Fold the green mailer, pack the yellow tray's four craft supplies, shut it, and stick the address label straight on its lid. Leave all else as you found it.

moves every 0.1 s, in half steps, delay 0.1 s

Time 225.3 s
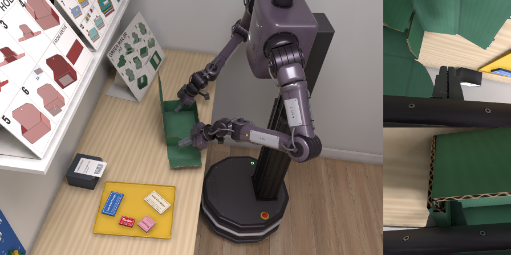C546 R496835593449586495510500400009e578761662 L504813515425565510498512401000e609744460

L523506438512510465500
L516516445515508464500
L511528452515508464500
L506538460517508465500
L504544466518508467500
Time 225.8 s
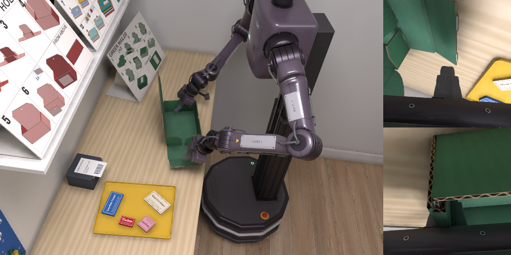C546 R496835593449586495510500400009e578761662 L508818499454585526496528404000e599725446

L504550469518506467500
L505554479517506468500
L503562514514504476500
L499564550507502486500
L495542577502502494500
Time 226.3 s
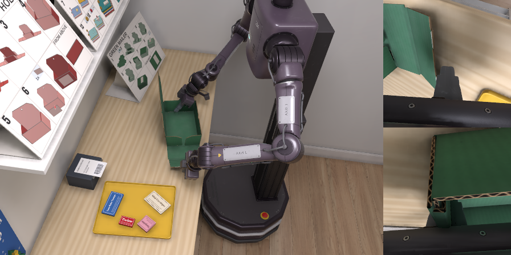C546 R496835593449586495510500400009e579761663 L509833497476588540500542409000e592736452

L492512582
L495500570
L501508562
L498502538
L497476515
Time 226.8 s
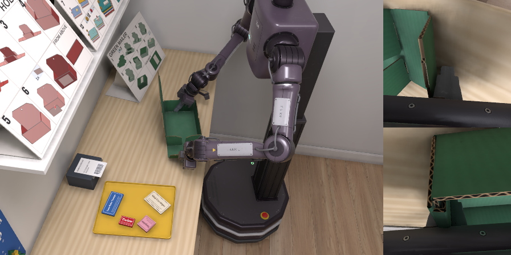C546 R496835594449586495510500401009e579761663 L507835514478589541500542409000e587745459

L501466513
L501460516
L500458524
L499458533
L499460543
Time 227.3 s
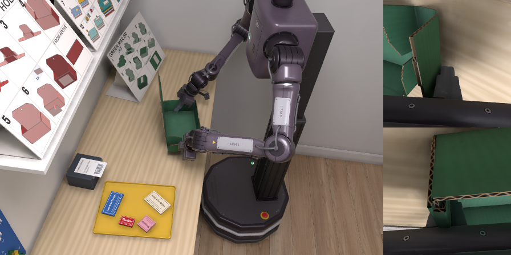C546 R496835593449586495511500401009e579760663 L507825519477589540500541409000e587744458

L497464549
L496472558495500504500
L497480561488498506524
L496490544477496508500
L495498518472492509540
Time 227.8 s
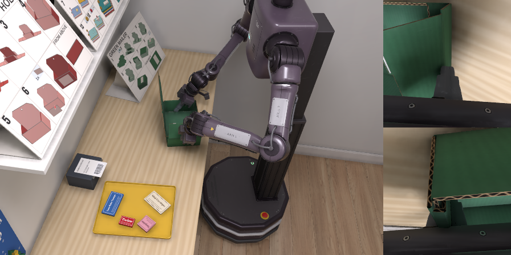C546 R496835593449586495511500401009e579760663 L506818532473590534500535406000e584747461

L496500499470492511540
L496500488475492512540
L496502485486496513540e502488487
L494504491499500512537
L492504509515506513500
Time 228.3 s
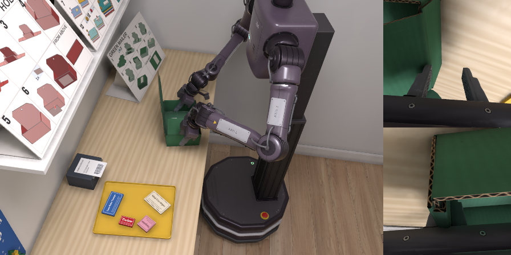C546 R496835594449586496509501400009e579761663 L504818529462592512504515401054e583749463

L488502531525512513497
L488500552522512513500
L488502555515508513485
L493502549508504510500
L495506535497498508500
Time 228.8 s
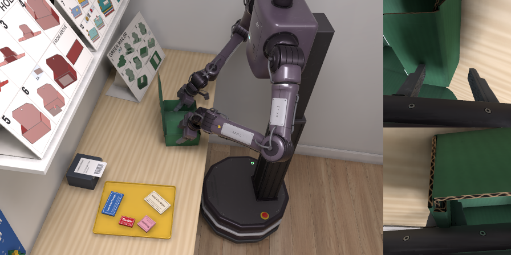C546 R496835594449586496509501400009e578761663 L501819538454584529494530405060e586747461

L498518520484492509500
L500530510473486508500
L501540503468482504500
L501542498467482502476
L504538488476486500500
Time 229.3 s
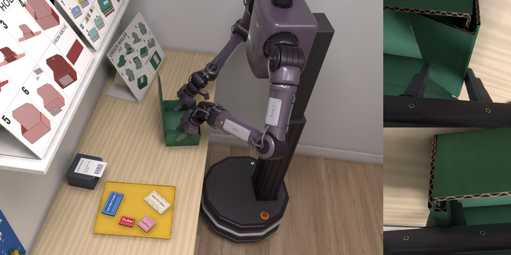C546 R496835594449586496509501400009e578761662 L500825542447585507503510401055e583753468

L506532480486490500490
L505522475491494499460
L504514473496498499465
L503510482
L502510490e493496495
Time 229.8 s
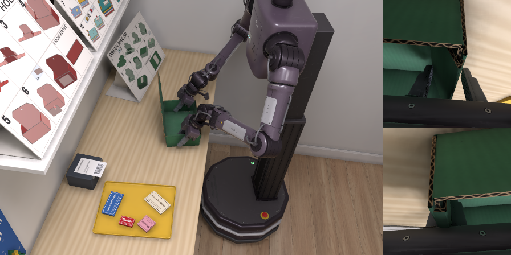C546 R496835593449586495510500401009e578761663 L501831537448585495509500400045e579755471

L502508494e492496497
Le497498501
L501502496500500500492
L501504498
hold
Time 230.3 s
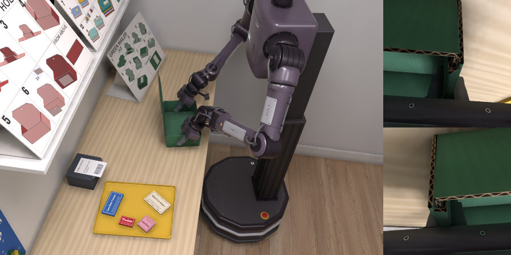C546 R496835593449586495510500401009e578761662 L501833536447585495510501401010e579754470

L502502501
L502504501
L502506501
L502508501
hold
